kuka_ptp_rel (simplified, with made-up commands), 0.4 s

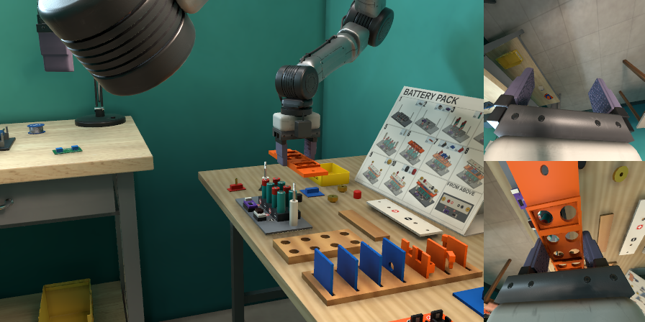R joints -4 54 -58 122 24 -73 -57, 190 -260 143, 0 0 -100, -86 -50 0, 56. L joints 38 35 -43 117 56 -115 57, 442 193 394, 0 0 -100, 0 100 0, 94. Torso joints 583. Base. Camera 56 836 439, 22 -94 -26, -97 -23 -1

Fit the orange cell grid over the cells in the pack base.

R: PTP_REL {A1 3.66, A2 -1.40, A3 0.85, A4 -4.41, A5 3.85, A6 0.60, A7 -3.54}
R: GRIP(44.6)
L: PTP_REL {A1 0.03, A2 -0.05, A3 -0.02, A4 -0.06, A5 -0.02, A6 0.01, A7 -0.01}
